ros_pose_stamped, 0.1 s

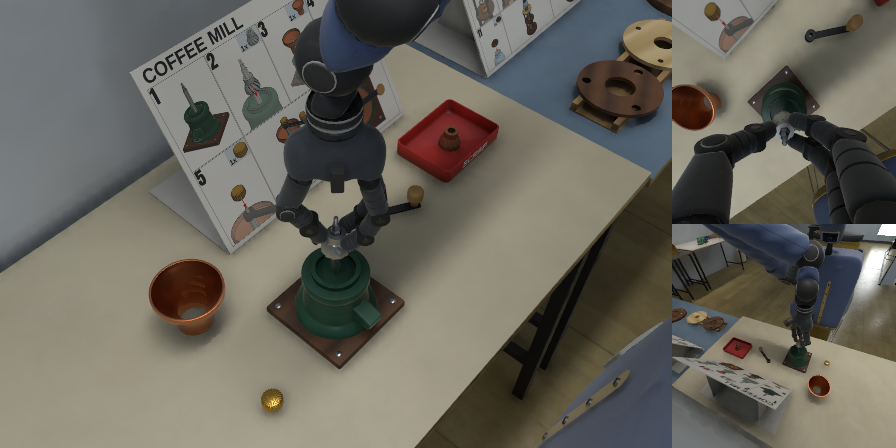R 505 29 176, 0 0 -100, -67 -74 0, 13, tips 0 -20 176, 15 15 177, -15 16 178. Camera 103 434 873, 45 -45 -77, -71 -70 0
pose: {position: {x: 0.5046, y: 0.0292, z: 0.1764}, orientation: {x: 0.934, y: -0.357, z: 0.000, w: 0.002}}
gripper: {position: 0.0131}
thumb: {thumb_x: 0.0000, thumb_y: -0.0204, thumb_z: 0.1760}
index: {index_x: 0.0152, index_y: 0.0149, index_z: 0.1775}
middle: {middle_x: -0.0152, middle_y: 0.0155, middle_z: 0.1776}

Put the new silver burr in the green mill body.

pose: {position: {x: 0.5043, y: 0.0296, z: 0.1664}, orientation: {x: 0.934, y: -0.357, z: 0.000, w: 0.000}}
gripper: {position: 0.0000}
thumb: {thumb_x: 0.0000, thumb_y: -0.0126, thumb_z: 0.1732}
index: {index_x: 0.0152, index_y: 0.0097, index_z: 0.1757}
middle: {middle_x: -0.0152, middle_y: 0.0085, middle_z: 0.1749}
